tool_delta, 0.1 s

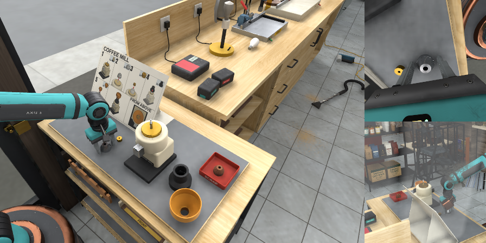R -291 780 652, 0 100 0, -74 0 -68, 58. Camera 807, 3 69 73, 100 -4 0

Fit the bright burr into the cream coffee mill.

R500500500500500500474
